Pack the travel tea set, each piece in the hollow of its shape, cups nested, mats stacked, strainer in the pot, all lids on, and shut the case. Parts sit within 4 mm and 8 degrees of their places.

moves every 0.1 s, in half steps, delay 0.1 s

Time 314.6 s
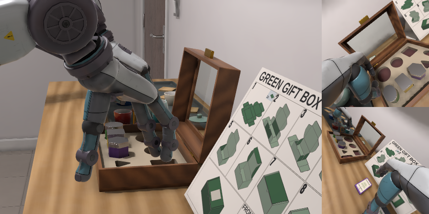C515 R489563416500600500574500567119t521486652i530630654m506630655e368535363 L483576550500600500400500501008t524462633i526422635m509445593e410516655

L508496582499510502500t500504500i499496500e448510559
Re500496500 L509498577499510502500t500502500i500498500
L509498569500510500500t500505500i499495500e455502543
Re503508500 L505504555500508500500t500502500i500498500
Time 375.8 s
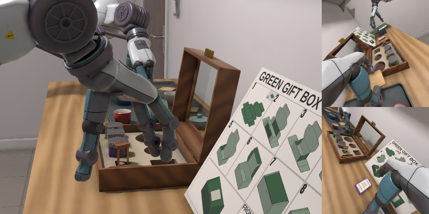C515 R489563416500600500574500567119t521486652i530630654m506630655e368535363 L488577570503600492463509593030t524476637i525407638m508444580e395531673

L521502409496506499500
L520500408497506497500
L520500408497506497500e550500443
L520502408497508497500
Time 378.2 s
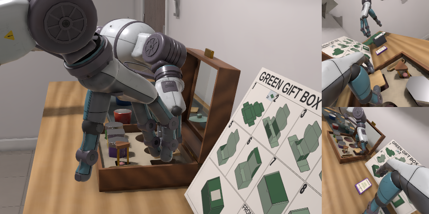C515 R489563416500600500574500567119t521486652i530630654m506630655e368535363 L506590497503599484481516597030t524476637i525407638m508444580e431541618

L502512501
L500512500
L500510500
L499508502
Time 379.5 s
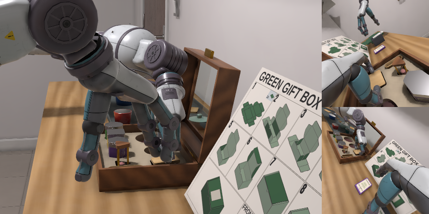C515 R489563416500600500574500567119t521486652i530630654m506630655e368535363 L506594497502599484484516597030t524476637i524407638m509444579e431544617

Lt500494498
hold
Lt500495498
Li500505499
hold
L500502500
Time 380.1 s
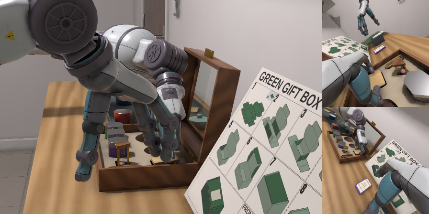C515 R489563416500600500574500567119t521486652i530630654m506630655e368535363 L506594497502599484484516597031t524477636i524407638m509444579e431544617

L499502502500498500500e500492503
L499504502
L500504500
L500506500
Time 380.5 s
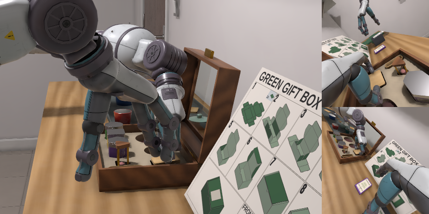C515 R489563416500600500574500567119t521486652i530630654m506630655e368535363 L506594497502599484483516597030t524476636i524407638m509444579e431543618

L500504500
hold
hold
hold
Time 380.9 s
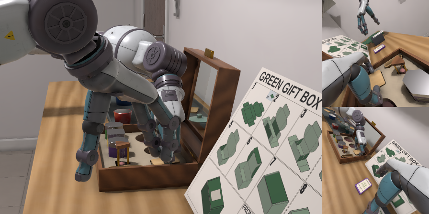C515 R489563416500600500574500567119t521486652i530630654m506630655e368535363 L506595497502599484483516597030t524476636i524407638m509444579e431544618

Li501505498
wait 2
Lt500496499i501504499
Lt500499500i500501500
Lt500500501i500500501
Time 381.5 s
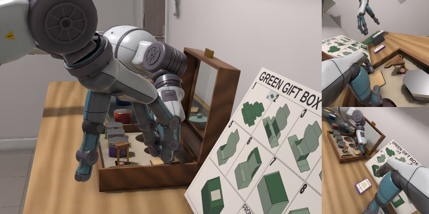C515 R489563416500600500574500567119t521486652i530630654m506630655e368535363 L506595497502599484483516597030t524476636i524407638m509444579e431544618

Lt499501502i499499502
Lt498501503i499499503
Lt498502503i499498503m500501503
hold
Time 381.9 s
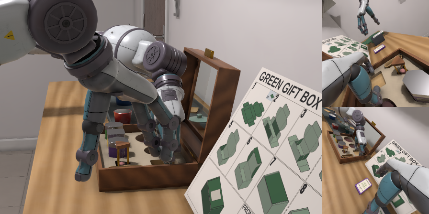C515 R489563416500600500574500567119t521486652i530630654m506630655e368535363 L506595497502599484483516597031t523477638i523406641m509444579e431544618

L500502500t498503502
L502502501t498503502
L502500501t498504502
L502500501
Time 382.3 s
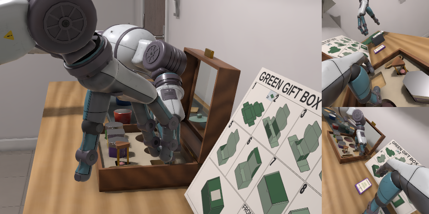C515 R489563416500600500574500567119t521486652i530630654m506630655e368535363 L506595497503599484483516597032t521477640i523404642m509445582e431543618

Lt500505501
hold
Lt501504500
Lt502503500
L499500502
L499482502t502502500
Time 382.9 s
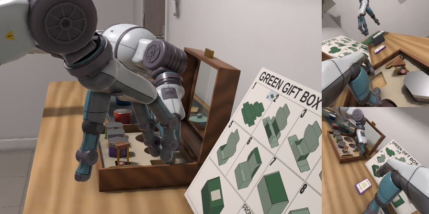C515 R489563416500600500574500567119t521486652i530630654m506630655e368535363 L506594497503599484483516597035t522480640i523404642m508445582e431543617

L497460503t502501500
L495436509t501499500m500500505e498462511
L491428522t500499500i500499500m500500507
L487442548502496501500m500500507
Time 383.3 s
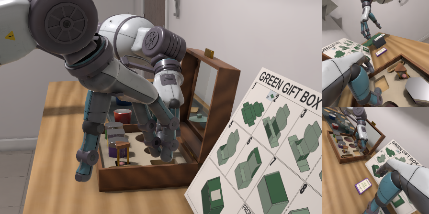C515 R489563416500600500574500567119t521486652i530630654m506630655e368535363 L505584499503599484483516597036t524481641i523404642m509446585e431539619

L480468571503492503500m500500506e474472565
L479486588503490503500
L476494594503490503500m500500503e460484582
L475496595504492501500
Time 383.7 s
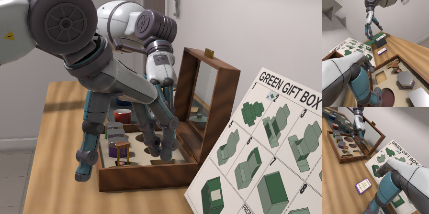C515 R489563416500600500574500567119t521486652i530630654m506630655e368535363 L501578515503599486477514596036t523480641i523404642m508446592e426532632

L473494594504492501500e454488579
L473500594503490503500
L473498594503490503500e451490571
L476492594503490503500
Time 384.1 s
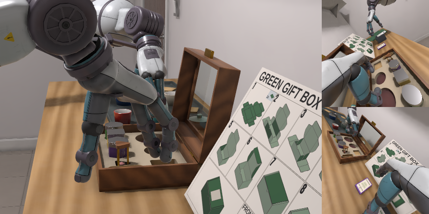C515 R489563416500600500574500567119t521486652i530630654m506630655e368535363 L495577535503599488470512595036t523481641i523404642m508446593e416531650

L475494595503492503500e447490563
L475498595503492503500
L475496595504490501500
L475498595505490504500e440492556
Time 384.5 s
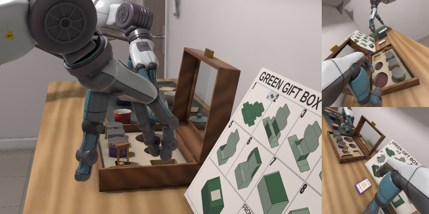C515 R489563416500600500574500567119t521486652i530630654m506630655e368535363 L490576556504600491463510593036t523481641i523404642m508446593e404529665

L476496596505490504500
L476498596503490503500
L475506598503488503500e434500551
L481502598502486501500
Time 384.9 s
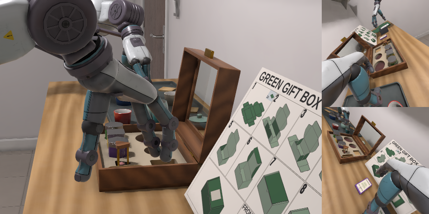C515 R489563416500600500574500567119t521486652i530630654m506630655e368534363 L485576577503600493456507589036t523481641i523404642m508446593e390528677

L484500597502484501500
L482500596503484503500e437500538
L481504598503484503500
L481502598502484501500e437502532
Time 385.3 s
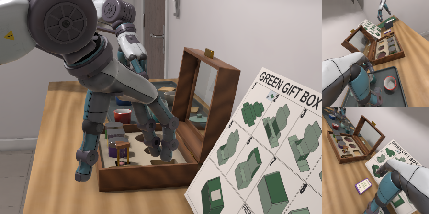C515 R489563416500600500574500567119t521486652i530630654m506630655e368535363 L481576599503600495445506584036t523481641i523404642m508446593e376529687

L482502599502486501500
L481504598502486501500e441498525
L481504598500484503500
L482502596502484501500
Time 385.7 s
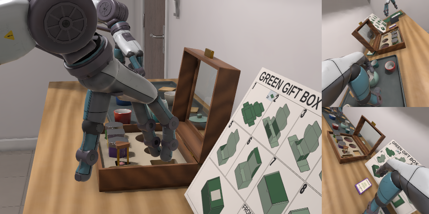C515 R489563416500600500574500567119t521486652i530630654m506630655e368534363 L477577620503600496436505577036t523481641i523404642m508446593e362529693

L482506596503484503500
L482502596503484503500e449500516
L482502596502484501500
L481502598502486501500
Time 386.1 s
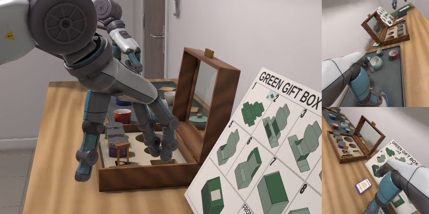C515 R489564416500600500574500567119t521486652i530630654m506630655e368534363 L473578642502600497427504569036t523481641i523404642m508446593e350530698

L481502598502486501500e457500510
L481504598503484503500
L481504595503484503500
L481504595502484501500
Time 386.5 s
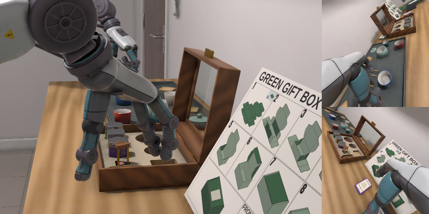C515 R489563416500600500574500567119t521486652i530630654m506630655e368534363 L469578663501600498420502560036t523481641i523404642m508446593e340531700

L481502598502484501500
L481504598502484501500
L481504598503484500500e473496506
L482506596504484501500
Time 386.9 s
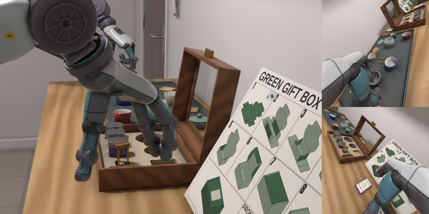C515 R489563416500600500574500567119t521486652i530630654m506630655e368534363 L465579684500600498413501550036t523481641i523404642m508446593e332532701

L482506590503486503500
L485524575502488501500
L488546556502492501500
L495562530503496500500
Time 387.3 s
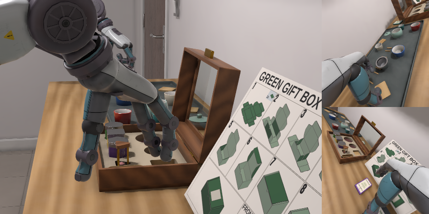C515 R489563416500600500574500567119t521486652i530630654m506630655e368535363 L461583702499600499409500541036t523481641i523404642m508446593e328533702

L499564510
L500556500
L498540499
L500520500
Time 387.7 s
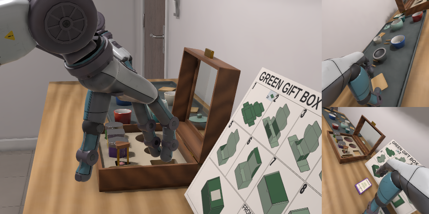C515 R489563416500600500574500567119t521486652i530630654m506630655e368535363 L461595705500600500408500540036t523481641i523404642m508446593e328536702

L500506500
hold
hold
L498506499500498500500e502494501
L498512499
